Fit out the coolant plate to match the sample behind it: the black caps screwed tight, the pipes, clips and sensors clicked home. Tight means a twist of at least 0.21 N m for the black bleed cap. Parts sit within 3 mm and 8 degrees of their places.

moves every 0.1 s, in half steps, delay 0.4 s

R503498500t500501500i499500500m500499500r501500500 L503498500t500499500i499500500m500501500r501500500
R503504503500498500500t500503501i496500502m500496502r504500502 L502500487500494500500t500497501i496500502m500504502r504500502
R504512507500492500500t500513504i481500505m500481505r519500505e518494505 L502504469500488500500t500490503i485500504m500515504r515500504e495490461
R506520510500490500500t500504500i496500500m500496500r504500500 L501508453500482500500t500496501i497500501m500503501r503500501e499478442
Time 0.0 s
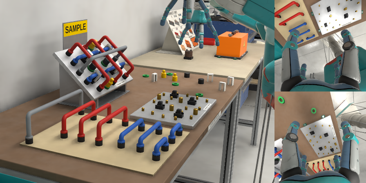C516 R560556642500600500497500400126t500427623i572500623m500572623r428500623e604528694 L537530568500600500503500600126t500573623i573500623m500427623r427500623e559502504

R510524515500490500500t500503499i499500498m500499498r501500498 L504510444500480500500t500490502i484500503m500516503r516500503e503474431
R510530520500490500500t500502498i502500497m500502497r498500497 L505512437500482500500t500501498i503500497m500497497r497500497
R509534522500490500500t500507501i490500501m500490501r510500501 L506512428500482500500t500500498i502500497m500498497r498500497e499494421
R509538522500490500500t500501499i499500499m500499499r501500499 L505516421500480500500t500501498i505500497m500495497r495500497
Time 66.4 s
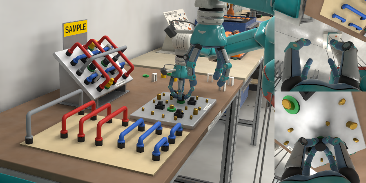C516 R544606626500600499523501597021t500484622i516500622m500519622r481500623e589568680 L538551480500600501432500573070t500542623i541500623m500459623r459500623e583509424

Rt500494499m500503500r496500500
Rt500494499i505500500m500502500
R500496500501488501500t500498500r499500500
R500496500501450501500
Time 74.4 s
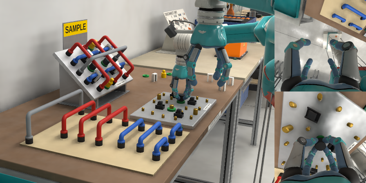C516 R544606626500600500570500428021t500483622i517500622m500517621r483500622e587554684 L538551480500600501432500573070t500542623i541500623m500459623r459500623e583509424

R503500500500526497500
R503502500499528499500
R503502500500528500500
R503500500500526500500
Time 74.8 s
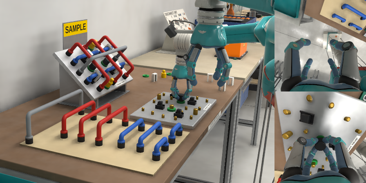C516 R544606626500600500556500417020t500483622i517500622m500517621r483500622e587554684 L538551480500600501432500573070t500542623i541500623m500459623r459500623e583509424

R503502500500526500500
R503502500500526500500
R503502500501528499500
R503500500500528497500
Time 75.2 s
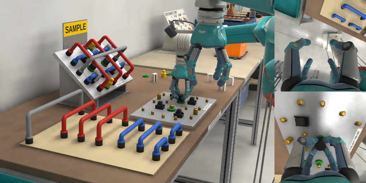C516 R544606626500600500536500407020t500483622i517500622m500517621r483500622e587555684 L538551480500600501432500573070t500542623i541500623m500459623r459500623e583509424

R503502500499526499500
R503502500500526500500
R503502500500528500500
R503500500499528499500
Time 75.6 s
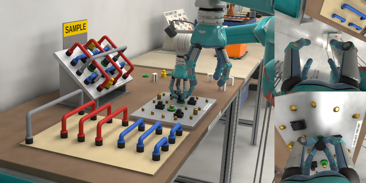C516 R544606626500600500516500401020t500483622i517500622m500517621r483500622e587555684 L538551480500600501432500573070t500542623i541500623m500459623r459500623e583509424

R503502500499526499500
R503502500500526500500
R503502500500528500500
R503500500500528500500
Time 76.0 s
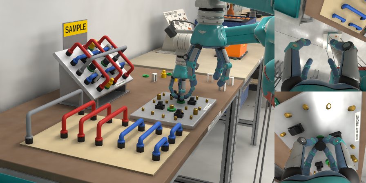C516 R544606626500600500497500400020t500483622i517500622m500517621r483500622e588556684 L538551480500600501432500573070t500542623i541500623m500459623r459500623e583509424

R503502500500526497500
R503502500500526497500
R503500500500528500500
R503502500500528500500
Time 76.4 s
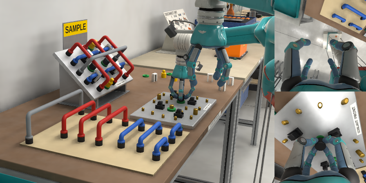C516 R544606626499600500477500403020t500483622i517500622m500517621r483500622e588557684 L538551480500600501432500573070t500542623i541500623m500459623r459500623e583509424

R503502500499526499500
R503500500499526499500
R503502500500526500500
R503502500500528500500
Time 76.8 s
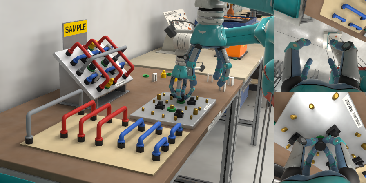C516 R544606626500600500458500409020t500483622i517500622m500517621r483500622e588558684 L538551480500600501432500573070t500542623i541500623m500459623r459500623e583509424

R503502500500526500500
hold
R503502500499504499500
hold
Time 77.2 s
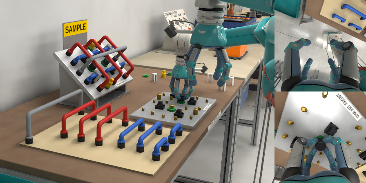C516 R544606626500600500443500418020t500483622i517500622m500517621r483500622e588558684 L538551480500600501432500573070t500542623i541500623m500459623r459500623e583509424

hold
R503502500500502500500i472499482r528499483
R503500500500512500500i472499481m500473482r528499482
R503500500500522500500t500519489i472499481r528499482
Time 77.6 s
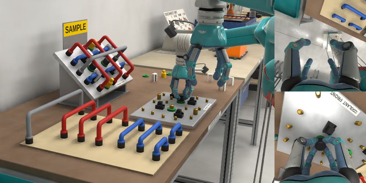C516 R544606626500600500436500424020t500483622i517500622m500517621r483500622e588559684 L538551480500600501432500573070t500542623i541500623m500459623r459500623e583509424

R503500500500526500500i472499481r528499482
R503500500500526500500i472499482r528499483
R503500500499526499500i472499482r528499483
R503500500499526499500i472499482r528499483
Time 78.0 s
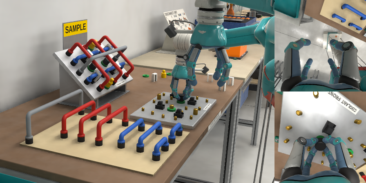C516 R544606626500600500429500429020t500483622i517500622m500517621r483500622e588559684 L538551480500600501432500573070t500542623i541500623m500459623r459500623e583509424

R503502500500528500500i472499482r528499483
R503500500500528500500i472499481r528499482
R503500500500526500500i472499482r528499483
R503502500500526500500i472499481r528499483
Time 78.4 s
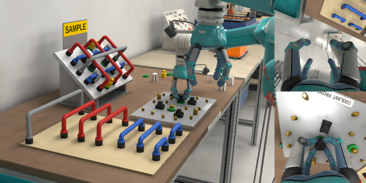C516 R544606626500600500417500444020t500483622i517500622m500517621r483500622e588560683 L538551480500600501432500573070t500542623i541500623m500459623r459500623e583509424

R503500500500528500500i472499481r527499483
R503500500499528499500i472499482r528499483
R503500500499526499500i472499481r528499483
R503500500500526500500i472499481r528499483
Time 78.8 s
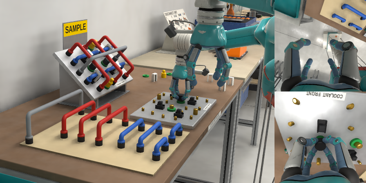C516 R544606626500600500409500460020t500483622i517500622m500517621r483500622e588560683 L538551480500600501432500573070t500542623i541500623m500459623r459500623e583509424

R503502500500528500500i472499481r527499483
R503500500499528501500i472499481r527499483
R503500500499526501500i472499482r527499483
R503500500500526500500i472499481r528499483
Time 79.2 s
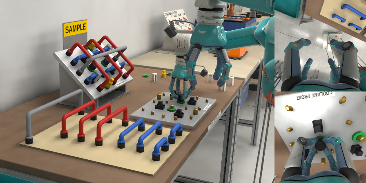C516 R544606626500600500402500479020t500483622i517500622m500517621r483500622e588561683 L538551480500600501432500573070t500542623i541500623m500459623r459500623e583509424

R503500500500528500500i472499481r527499483
R503500500500528500500i472499481r527499483
R503500500500526500500i472499481r527499483
R503500500500526500500i472499481r527499483
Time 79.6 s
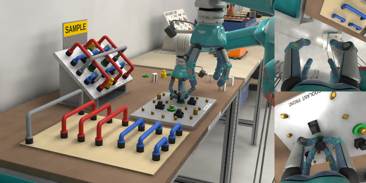C516 R544606626500600500400500499020t500483622i517500622m500517621r483500622e589562683 L538551480500600501432500573070t500542623i541500623m500459623r459500623e583509424

R503500500500526500500i472499481r527499483
R503502500500528500500i472499481r527499483
R503500500500528500500i472499481r527498483
R503500500499526501500i472499481r527498483
